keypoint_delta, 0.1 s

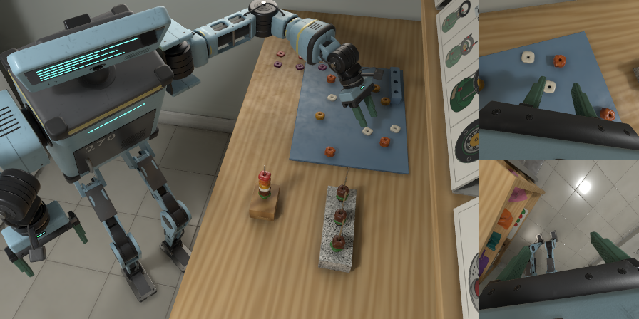R -421 812 454, 0 100 0, -78 0 -62, 110. L 358 972 992, 42 82 -39, -67 -1 -74, 48. Base. Camera 1055, -3 76 65, 100 4 0

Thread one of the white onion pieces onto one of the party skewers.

R500500500 L510517510498501501500500499 B500500500
